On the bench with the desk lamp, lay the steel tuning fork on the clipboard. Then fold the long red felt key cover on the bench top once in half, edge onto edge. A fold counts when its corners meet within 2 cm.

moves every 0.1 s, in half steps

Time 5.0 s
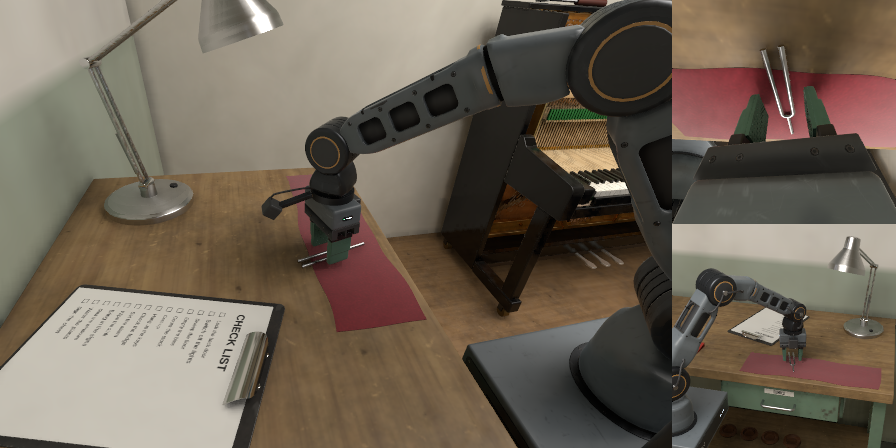C534 R504602375500600500448500585046e572514344

R500514500
R500512500
R500510500
R500510500
hold
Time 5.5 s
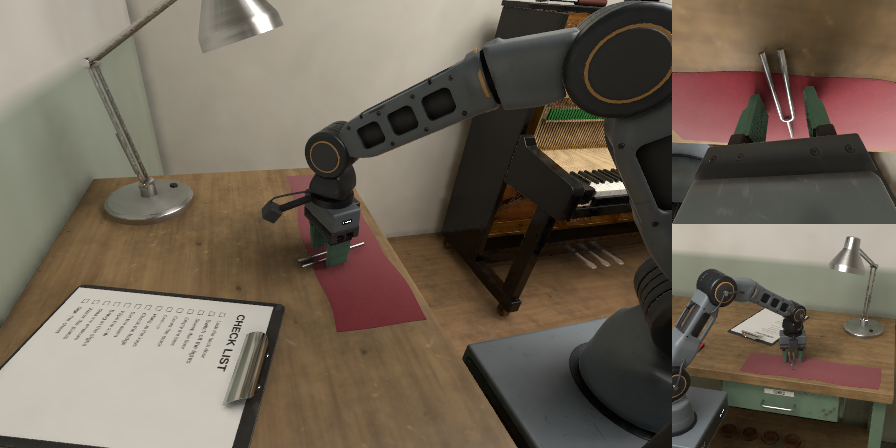C534 R504604375500600500448500585046e572514344

R501508498
R503508499
R500508500
R499508502
R500510500
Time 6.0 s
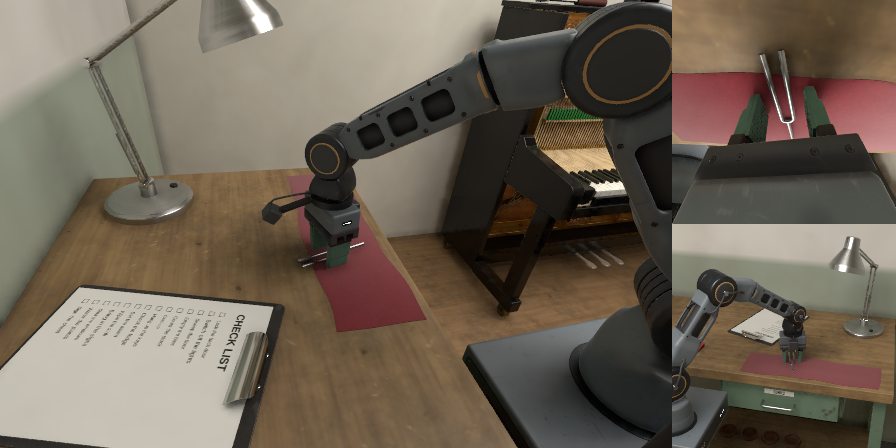C534 R504604375500600500448500585046e571514344

hold
hold
R500508500
hold
R500508500
R500502500
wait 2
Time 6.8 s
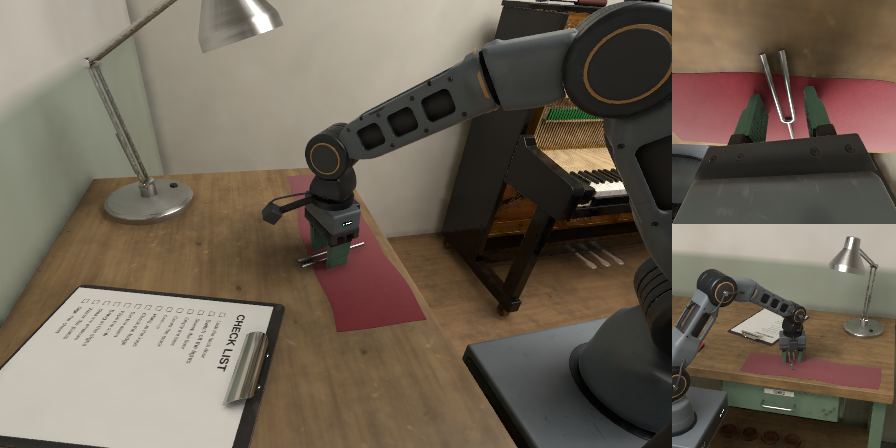C534 R504604375500600500448500585046e572514344

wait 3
R499506502500500500494
R499508502
hold
hold
R500506500500500500494
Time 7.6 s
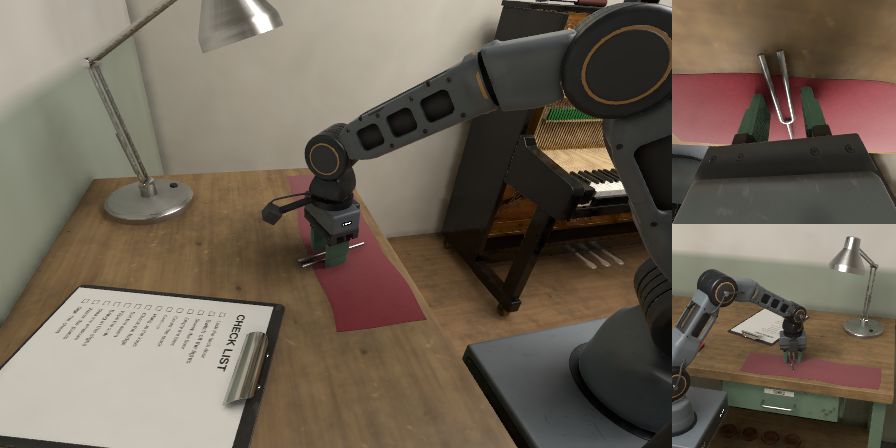C534 R504605375500600500448500585040e571514344

R500506500500500500494
R500506500500500500494
R502506501499500502494
R502506501499500502494
R500504500500500500494
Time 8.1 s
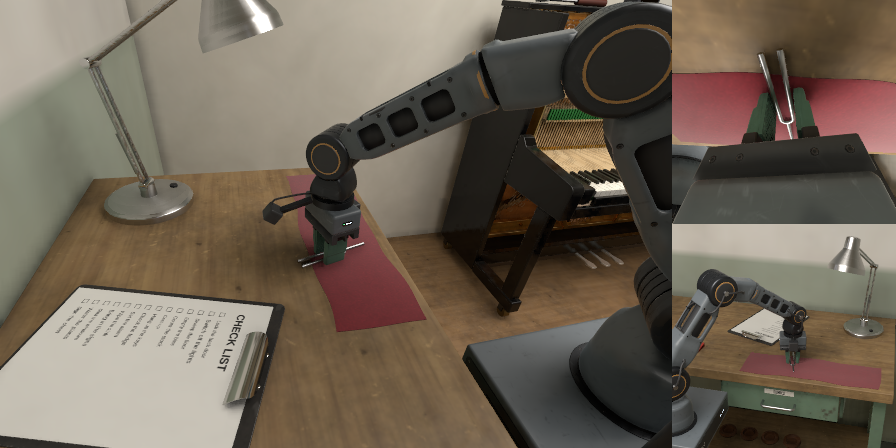C534 R504605375500600500448500585025e572514344

R500504500500500500494
R500506500500500500494
hold
R500506500500500500494
hold
R500506500
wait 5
R500510500
R500512500
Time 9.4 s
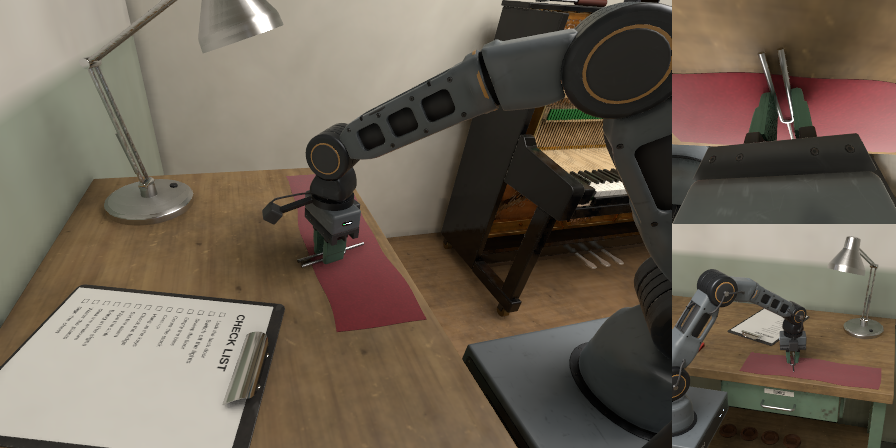C534 R504605375500600500448500585021e571514344

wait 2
R500508500
R500504500
R500500500
R500494500
R500488500
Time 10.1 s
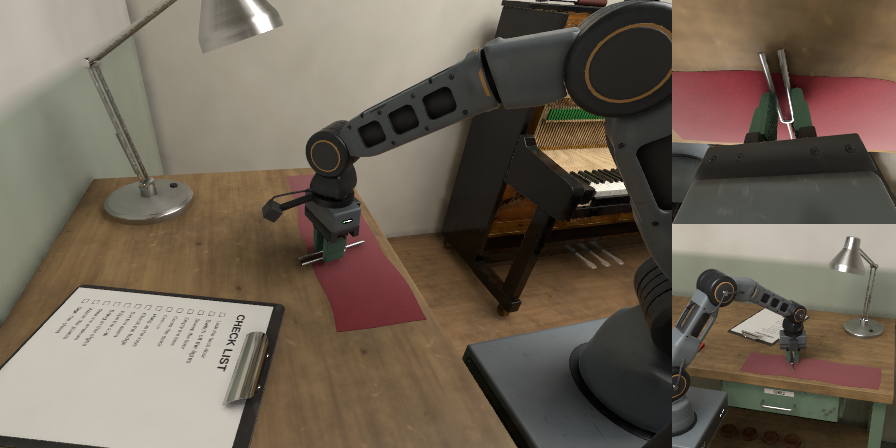C534 R504603375500600500448500585021e572514344

R500486500
R500486500
R499488502
hold
R502502501
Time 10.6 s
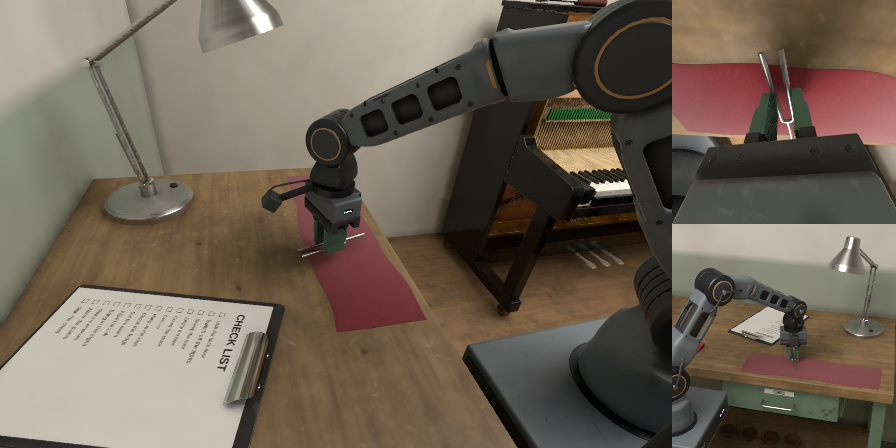C534 R504599375500600500448500585021e573513344

hold
hold
R496502495
R491498491500498500500
R487494486500496500500
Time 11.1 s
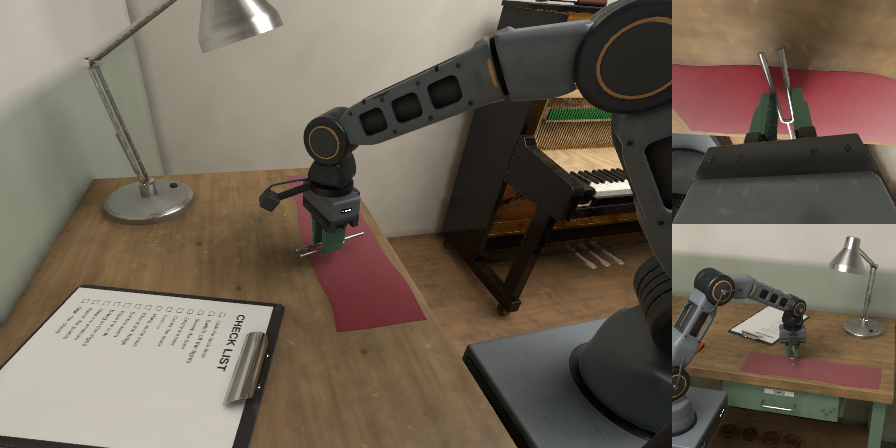C534 R503598374500600500447500585021e573513343

R486492483500494500500
R481488476500494500500
R475486470500492500500
R468492464500490500500
R463498459500490500500
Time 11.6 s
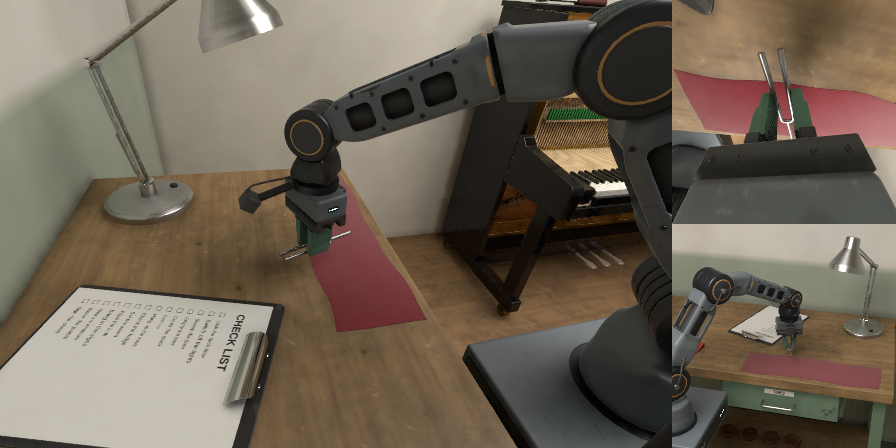C534 R496594366500600500441500581021e571513340

R461504455500490500500
R462504454500488500500
R461506455500488500500
R461506455499488502500
R461506455499488502500
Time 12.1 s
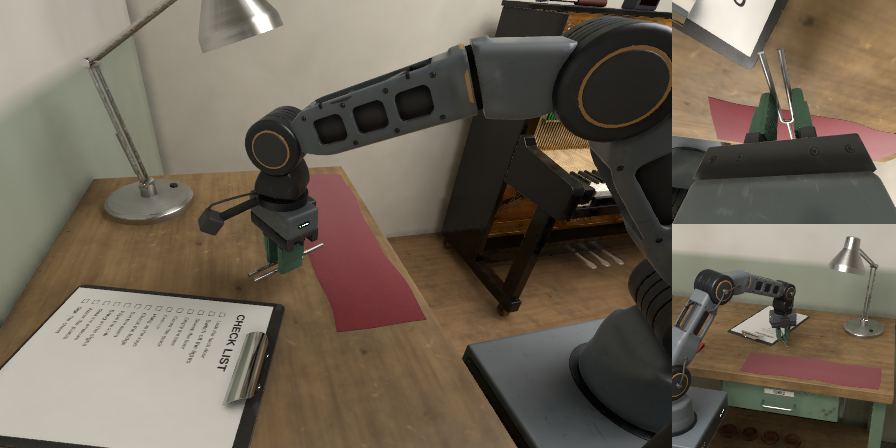C534 R486594354500600500433500574021e565517337

R459504454500490500500
R460504453500490500500
R462506454500488500500
R464506455499488502500
R464506455499490502500
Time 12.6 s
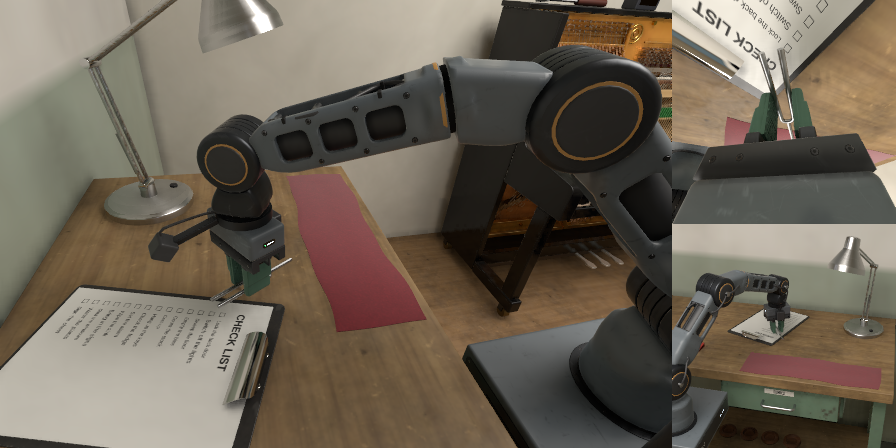C534 R475594342500600500425500567021e558523332

R463506452500490500500
R463506452500488500500
R462506454500488500500
R462506454499488502500
R464514455499490502500
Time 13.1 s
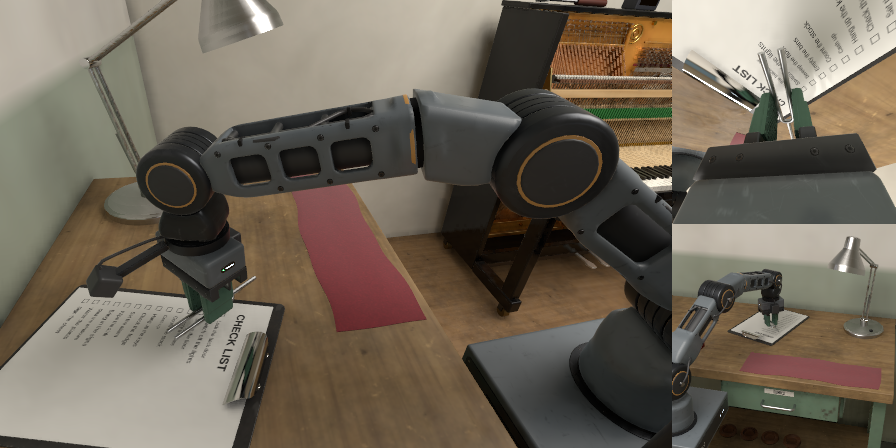C534 R465594329500600500419500558021e550533327

R468524455500490500500
R471528461500490500500
R475530468499490502500
R481526473499492502500
R485524478500494500500
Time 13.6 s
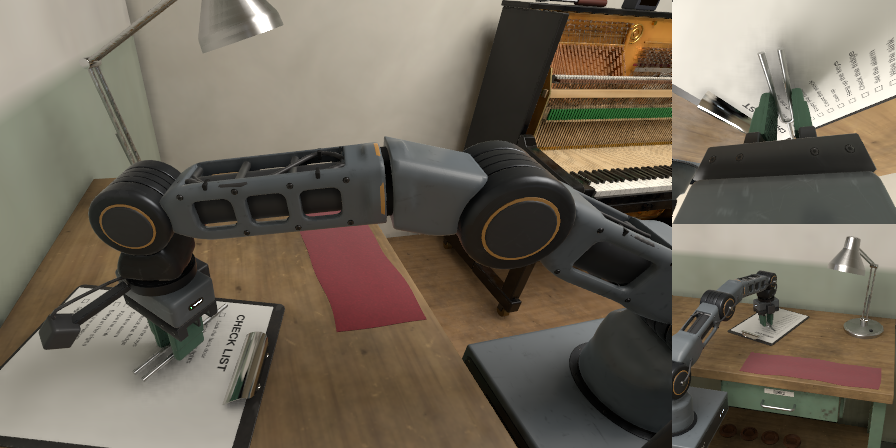C534 R458600320500600500414500551021e544544323

R488518484500496500500
R492516489
hold
hold
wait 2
R500508500
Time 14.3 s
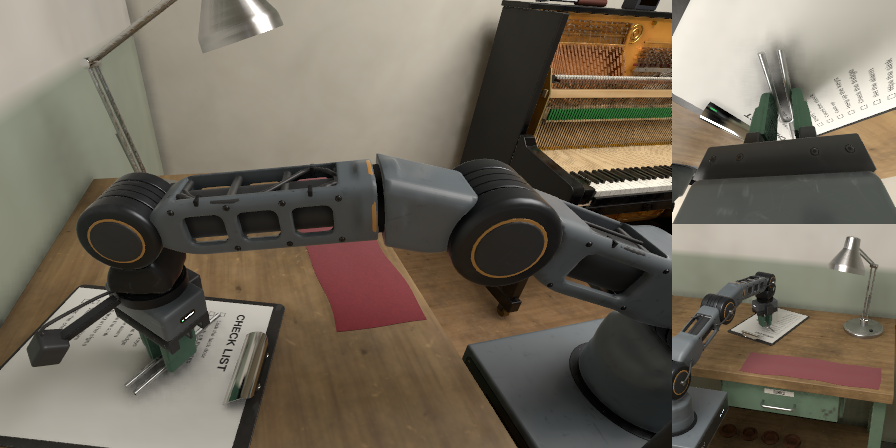C534 R457602318500600500414500550021e542549321

R500512500
R499514502
R499512502
R500512500
R500512500
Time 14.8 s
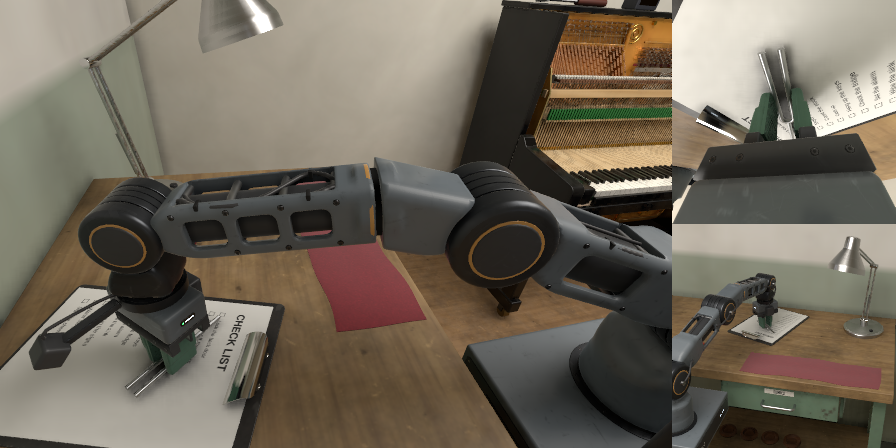C534 R457603318500600500414500550021e542550321

hold
R502508501
R502508501
R500508500
hold
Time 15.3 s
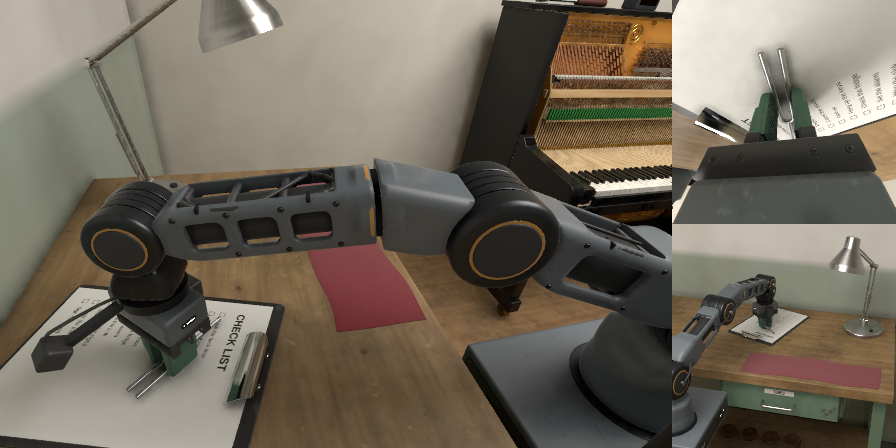C534 R457604318500600500414500550021e542550321

R500502500
hold
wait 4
R500504500500500500525
hold
hold
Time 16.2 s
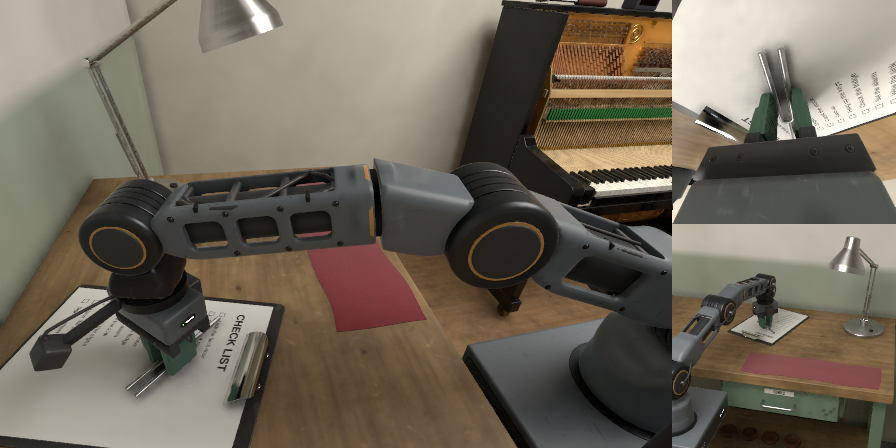C534 R457603318500600500414500550021e542550322

hold
hold
hold
hold
hold
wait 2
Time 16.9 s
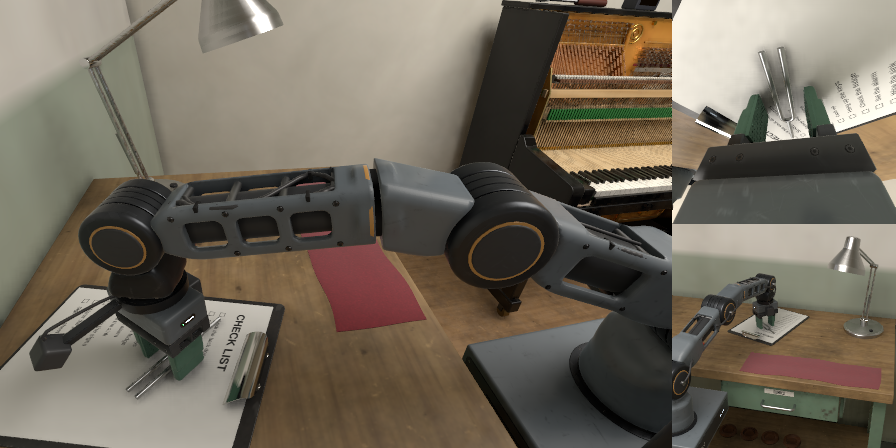C534 R457603318500600500414500550046e542550322

R500502500
R500496500
R503488499
R504480500
R506480501500502500500
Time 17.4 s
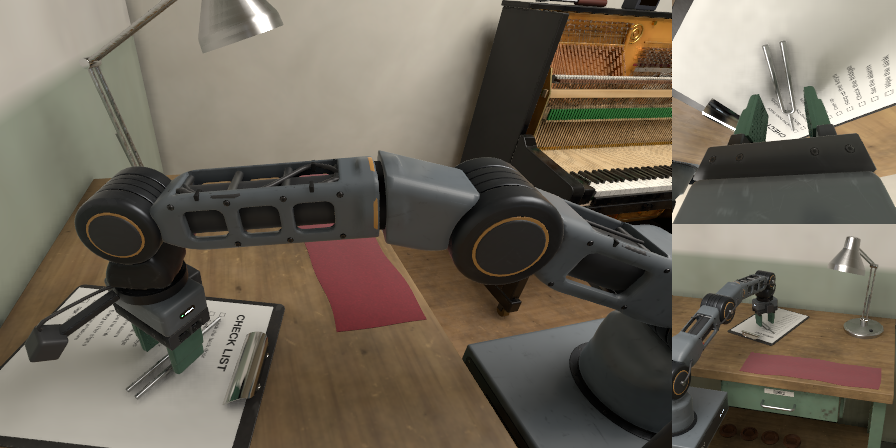C534 R457599318500600500414500550046e542548321

R507482504500504500500
R510478506500508500500
R517472510500512500500
R534474517500516500500
R549482523500518500500
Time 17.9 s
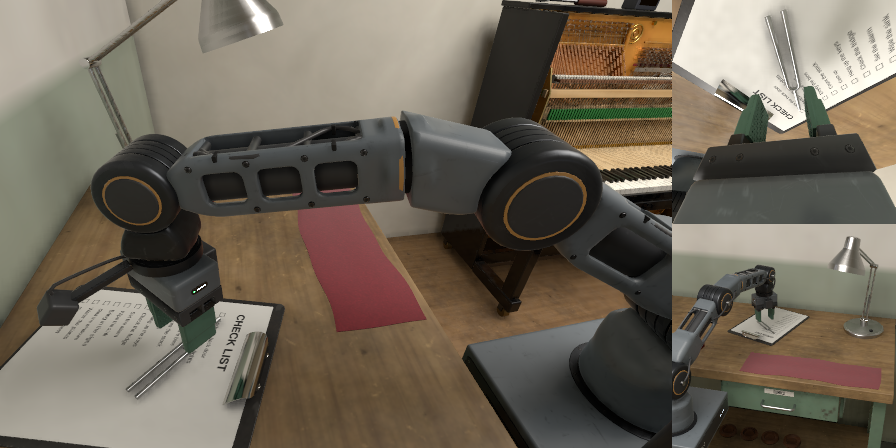C534 R463592321499600500419500559046e546539323

R559490526500520500500
R559498526500520500500
R559502526501520498500
R559502526501520498500
R562504525500520500500
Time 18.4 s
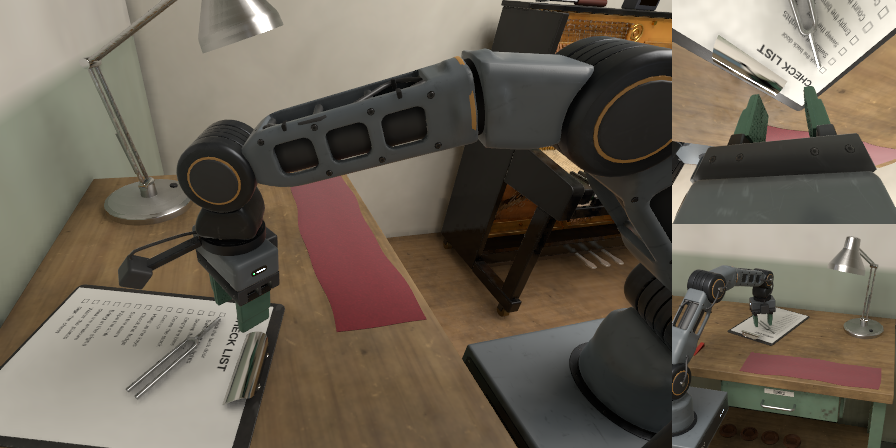C534 R479590328499600500432499573046e560521325

R562506525500520500500
R561508527501520498500
R560508529501518498500
R559510526500518500500
R557510525500520500500
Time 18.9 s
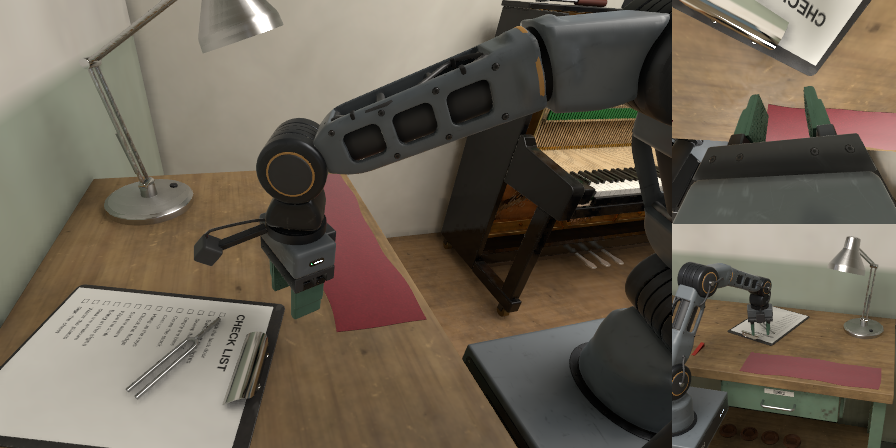C534 R495591335499600500446499584046e572511328

R557512525500520500500
R560514524501518498500
R562514525501520498500
R560516524500520500500
R560518524500520500500
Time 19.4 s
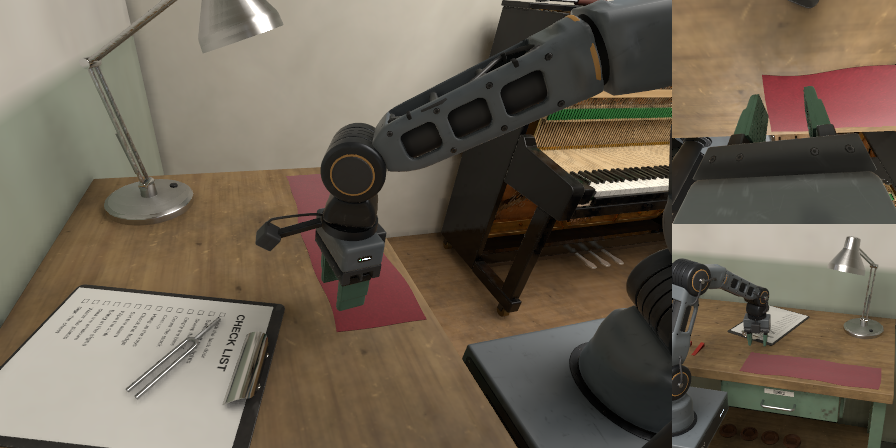C534 R511594341499600501462499593046e584504329

R557522520500518500500
R549524518500516500500
R540524515499514497500
R530520512499510497500
R521518507500508500500
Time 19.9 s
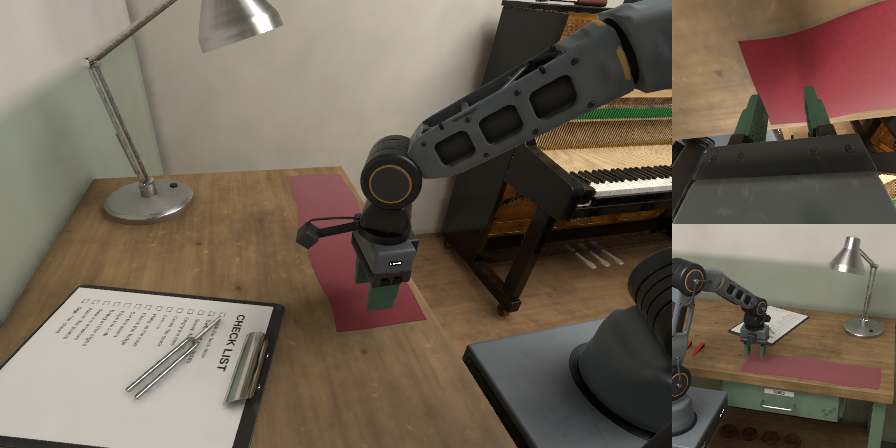C534 R522598346500600500474500597046e590502330

hold
R503508502
hold
hold
R500512500
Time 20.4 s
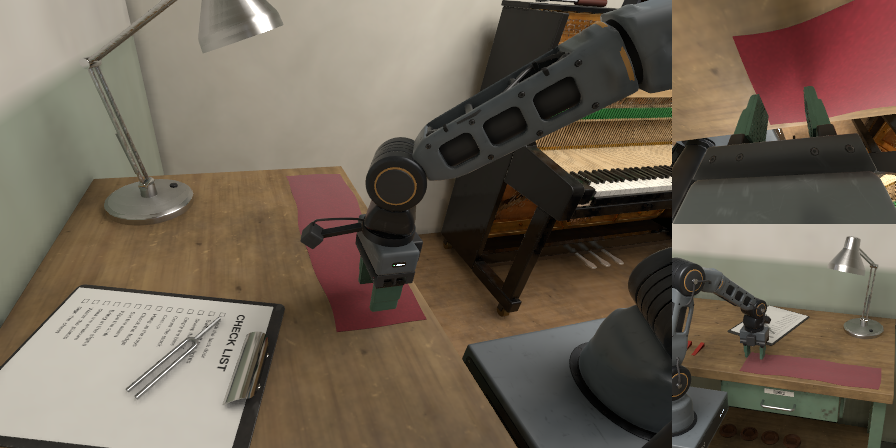C534 R523598346500600500476499597046e591502330

R500520500
R500526500
R503528499
R503524499
R501520498
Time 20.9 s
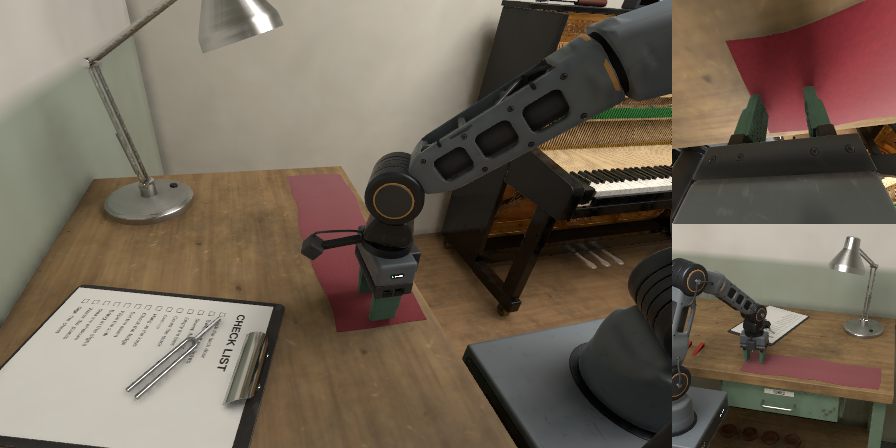C534 R523603346500600501476499597046e589502330

R500514500
R500512500
hold
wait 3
R500508500
R500510500
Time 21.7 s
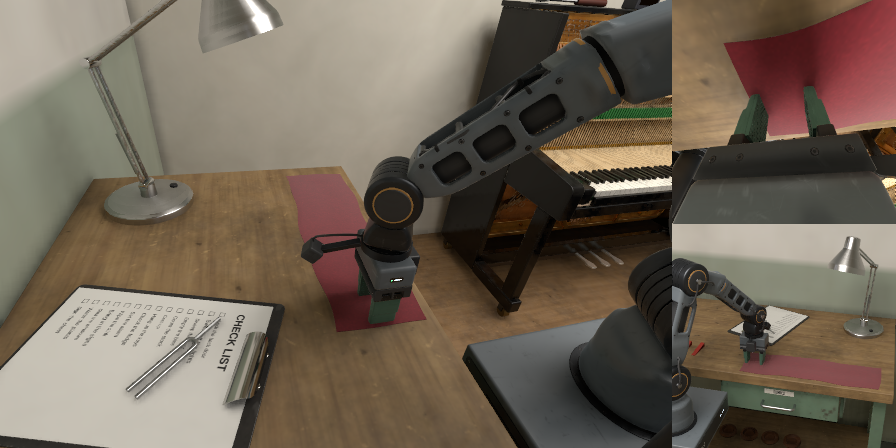C534 R523605346500600501476499597046e588503331

R502512501
R502512501
R500514500
hold
R502512501
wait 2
R500512500501500498494
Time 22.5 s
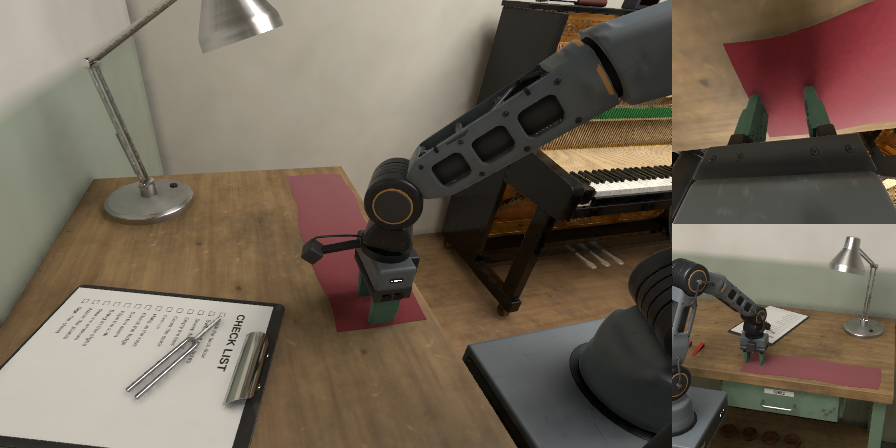C534 R523605346500600500476500597046e588503331

hold
R502510501
hold
R500512500
hold
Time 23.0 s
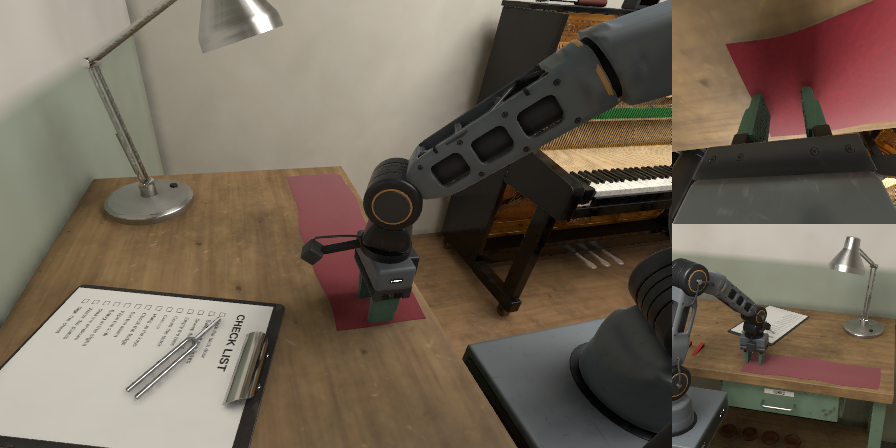C534 R523605346500600500476500597041e587503331

R500512500500500500495
hold
hold
hold
R502510501502500501495
hold
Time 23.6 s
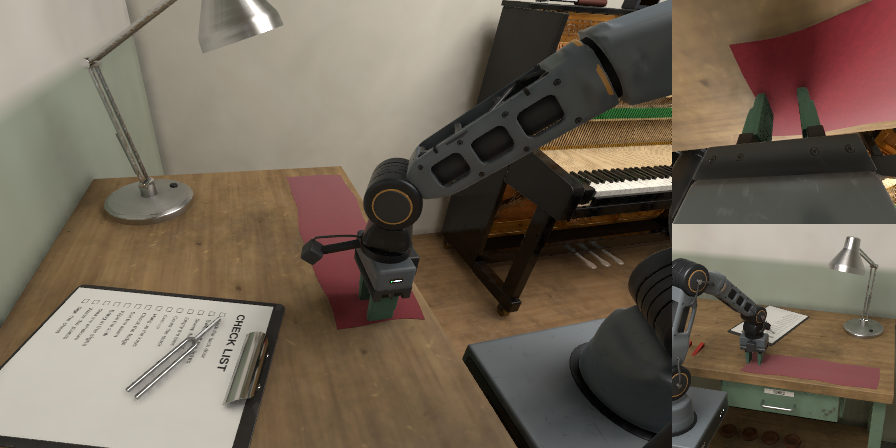C534 R523605346500600500476500597032e588503331

R501512503
hold
R502512501501500498497
R500512500500500500496
R500512500500500500497
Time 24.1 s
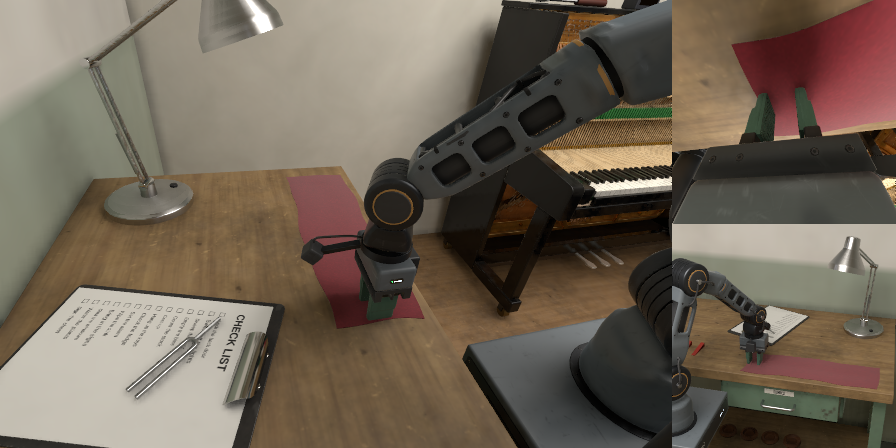C534 R523605346499600500476500597027e588503331

hold
R501510503
hold
R499512502500500500494
R500512500
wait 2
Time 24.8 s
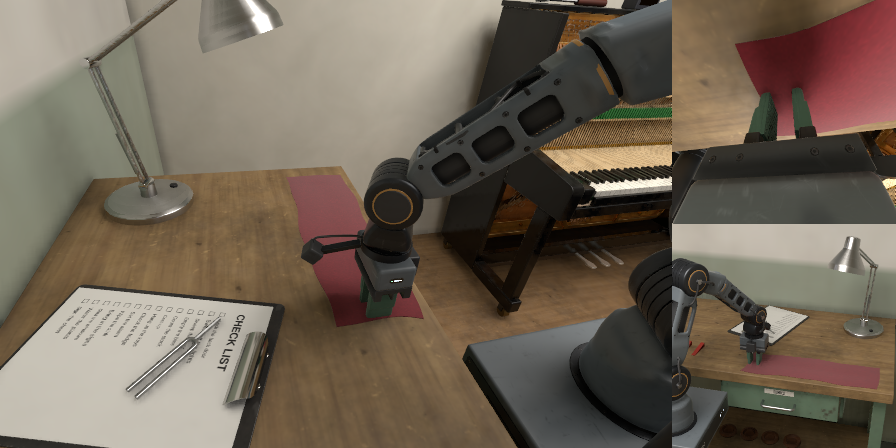C534 R523605346500600500476500597022e588503331

R500510500500500500494
hold
R501512503
hold
R500512500501500498495
hold
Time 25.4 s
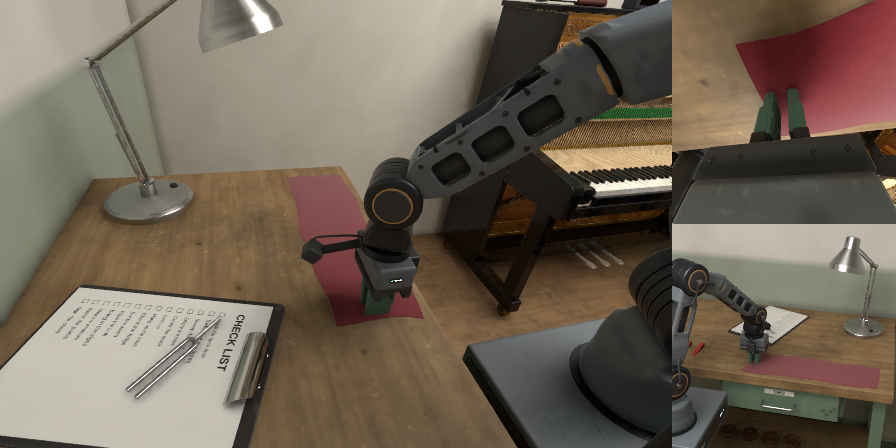C534 R523605346500600500476500597012e587503331

hold
hold
R502512501500500500496
hold
hold
hold
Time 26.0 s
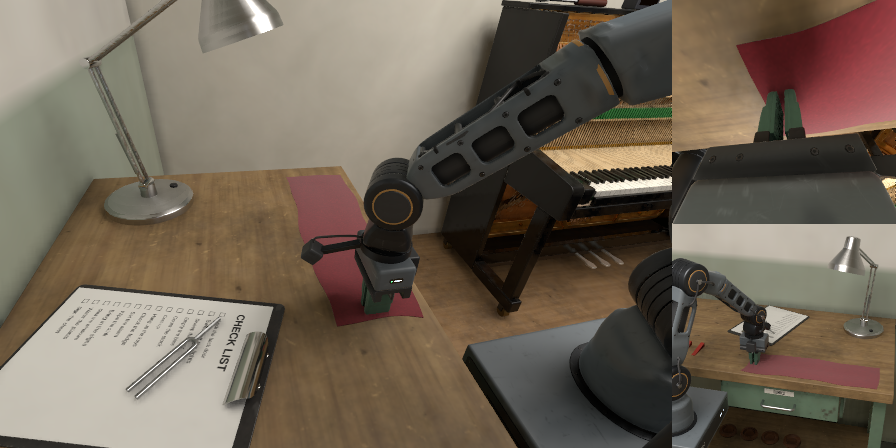C534 R523605346500600500476500597007e588503331

R500510500500500500495
hold
R502512501
hold
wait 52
R500502500
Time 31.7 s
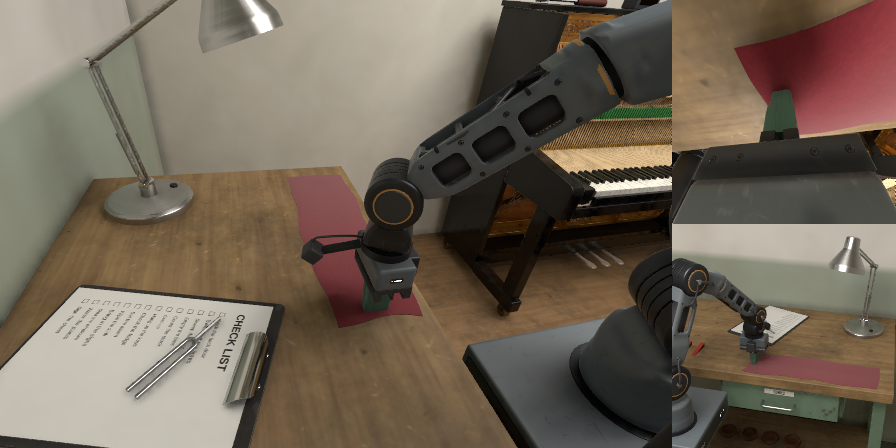C534 R523605346500600500476500597000e588503331

hold
R499498502
R500494504
R500504500
hold
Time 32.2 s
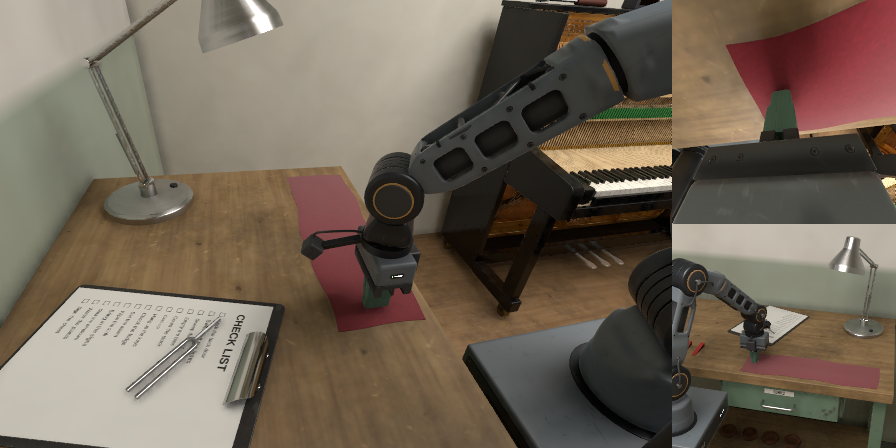C534 R523604346500600500476500597000e589503330

hold
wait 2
R501506498500500500540
R503506495502500501540
R504506493502500501540
R502506492500500500540
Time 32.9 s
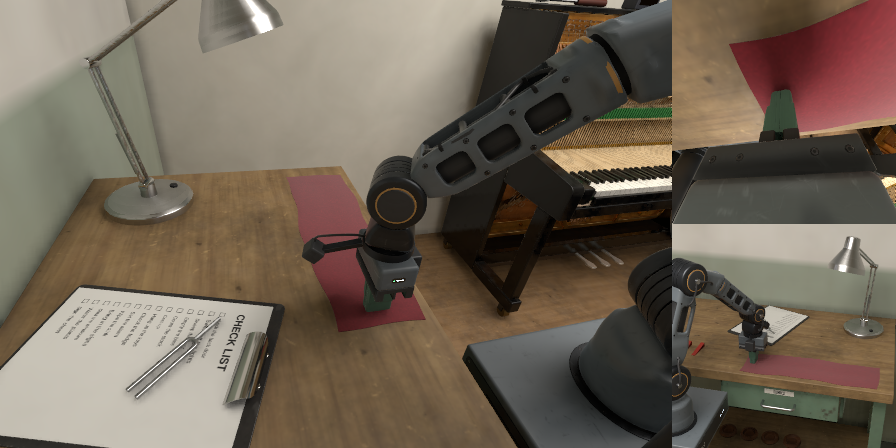C534 R523604345499600501476499597003e589502330

R504506493500500500540
R503508495500500500540
R502508497500500500536
hold
hold
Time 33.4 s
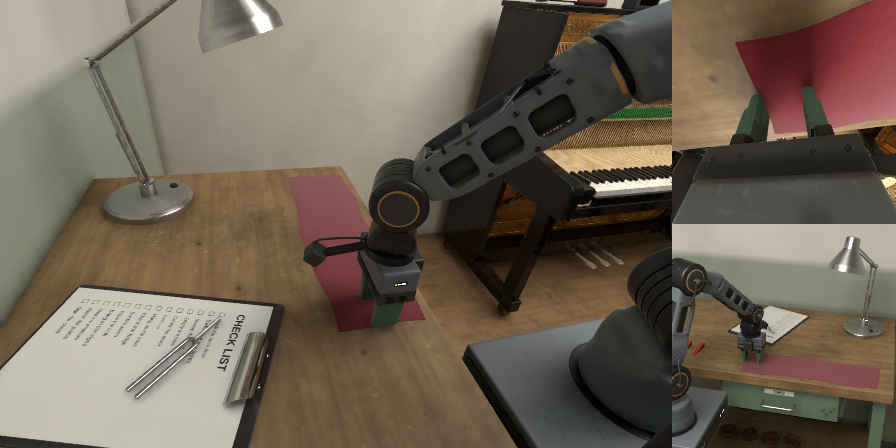C534 R524604344499600501476499597048e589502330

R500508500
R500510500
hold
hold
hold
R500508500
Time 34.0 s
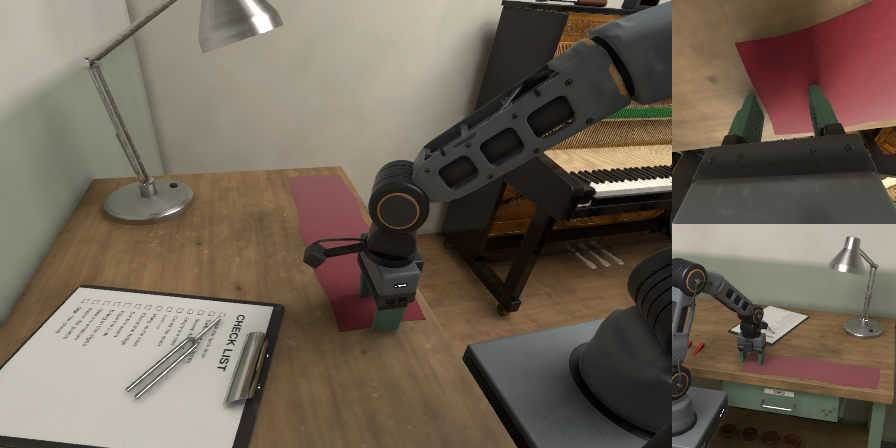C534 R524605343499600501476499597057e589502330

R500510500
R500512500
R500512500
R500512500
hold
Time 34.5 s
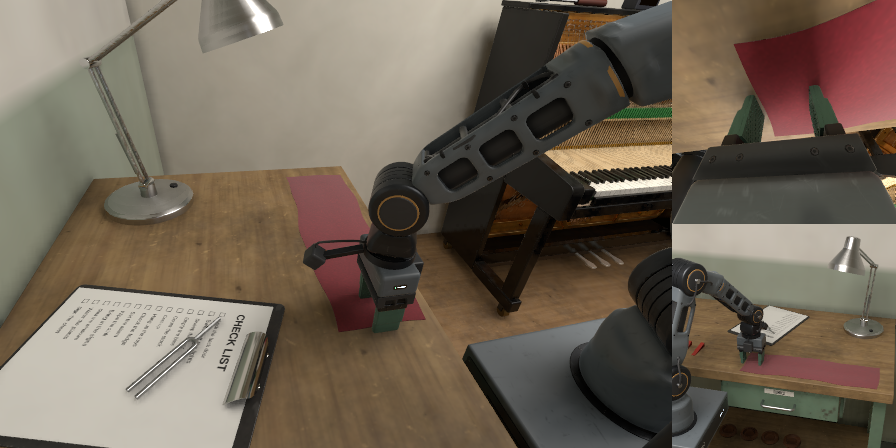C534 R524605343499600502476498597057e588503330

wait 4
R500512500498500499493
hold
hold
hold
R503510499
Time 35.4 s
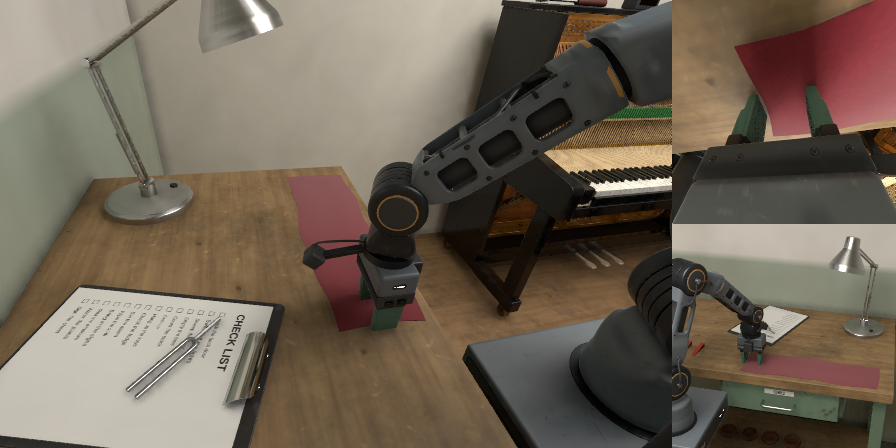C534 R523605344499600502476498597050e588503330

hold
R501512498498500499493
hold
hold
hold
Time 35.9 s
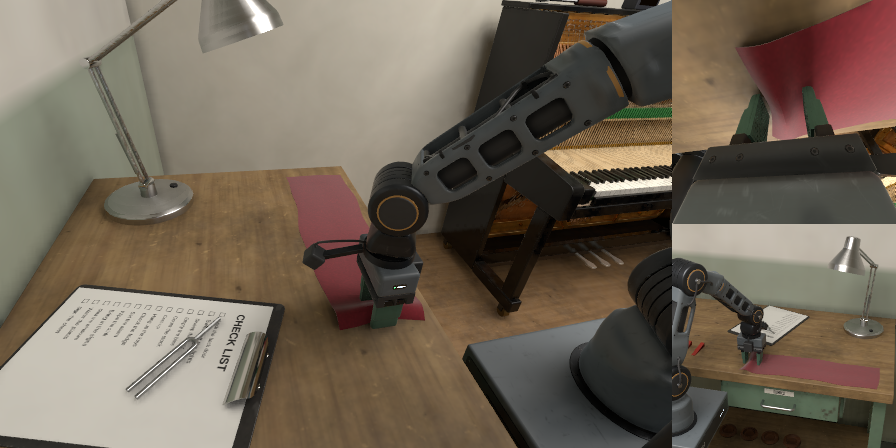C534 R524605344499600502476498597043e588503330

R501510498498500499492
hold
hold
R501512498
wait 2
R503512499498500499493
hold
R501510498
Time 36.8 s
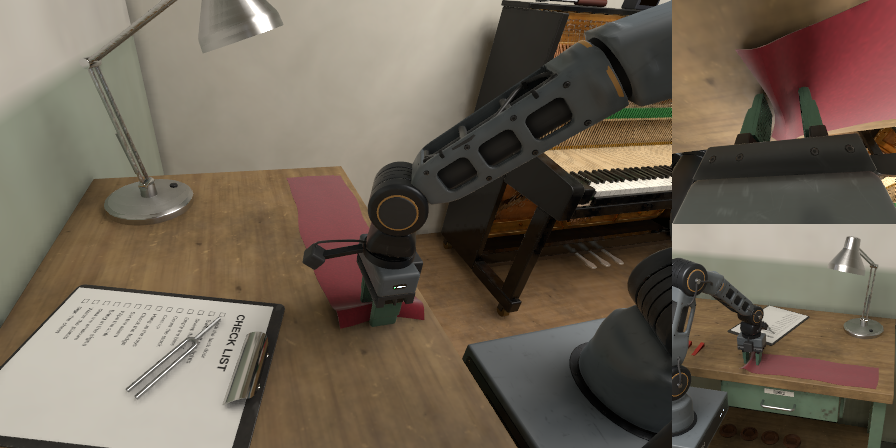C534 R524605344499600502476498597034e588503330

hold
hold
hold
R501510498500500500492
hold
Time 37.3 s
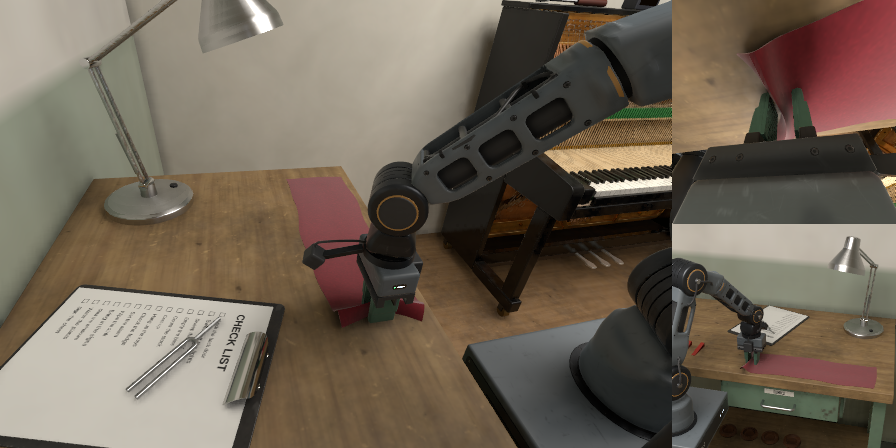C534 R523605344499600502476498597021e588503330

R503512499
hold
R503510499498500499493
hold
hold
hold
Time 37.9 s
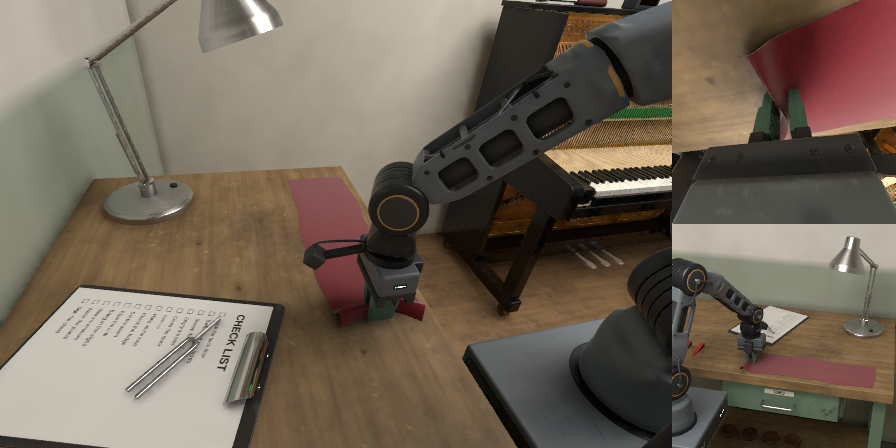C534 R524605344499600502476498597015e588503330

R500512500498500499494
hold
R501510498
R501510498500500500500
R501510498500500500495
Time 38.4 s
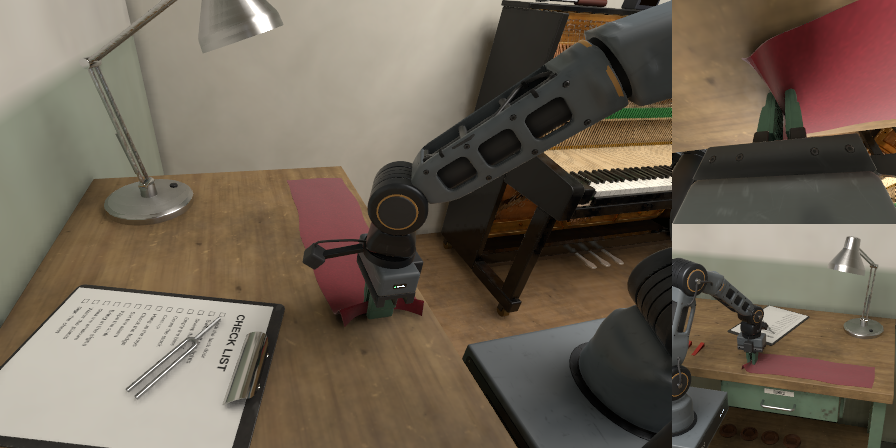C534 R524605344500600501476498597008e588503330

hold
hold
hold
R500512500
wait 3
R499502502
R498500503
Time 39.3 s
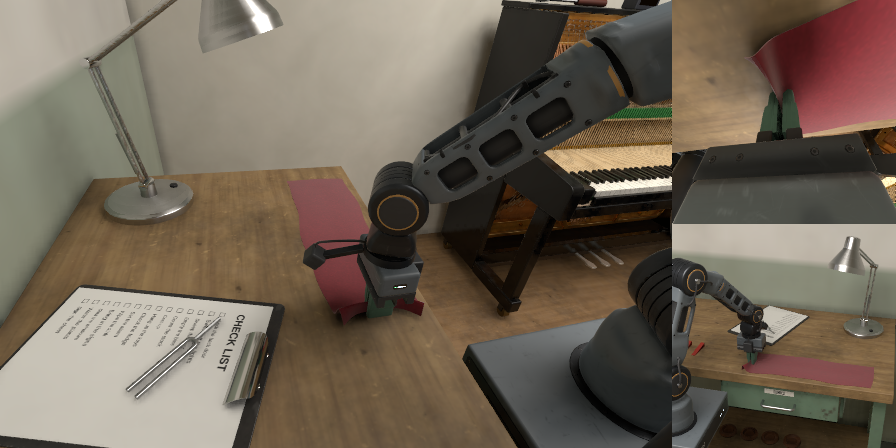C534 R524605344500600501476499597003e589503330

R499494506
R500486509
R498478512502500501500
R496474516
R493470521
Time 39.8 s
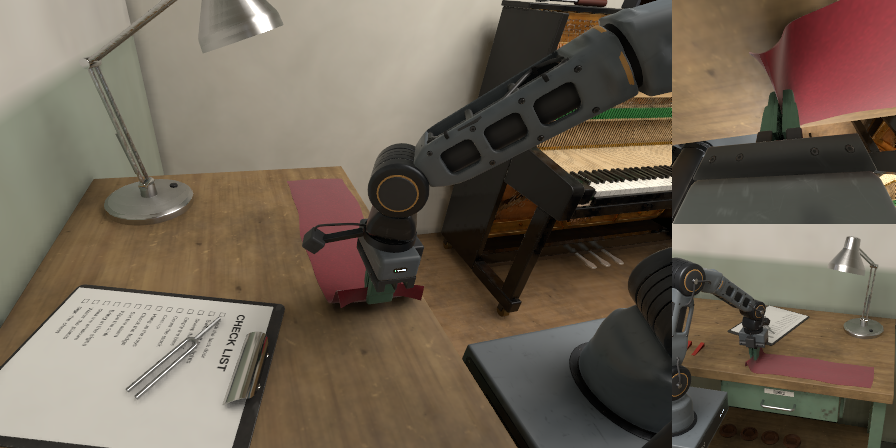C534 R523599346499600502476498597003e591502330

R493468526502500501500
R491466529
R492466530503500499500
R491468532
R491470532502500501500
